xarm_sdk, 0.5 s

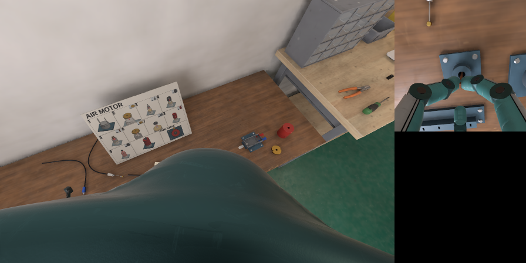R 19 470 47, 0 0 -100, -7 -100 0, 25, tips 0 -8 153, 8 5 153, -39 23 153. Base. Camera 91 9 840, 44 6 -90, 14 -99 0
arm.set_servo_cartesian([19.3, 469.8, 47.0, 179.9, -0.2, -4.1])
arm.set_gripper_position(146)
arm.move_thumb(0.0, -8.1, 153.4)
arm.move_index(8.1, 4.6, 152.6)
arm.move_middle(-39.5, 22.8, 152.6)
base.move(0.0, 0.0, 0.0)

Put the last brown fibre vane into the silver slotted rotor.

arm.set_servo_cartesian([19.4, 469.5, 56.8, 180.4, -0.3, -4.8])
arm.set_gripper_position(61)
arm.move_thumb(0.0, -5.0, 151.5)
arm.move_index(2.4, 1.4, 149.4)
arm.move_middle(-39.7, 22.9, 152.6)
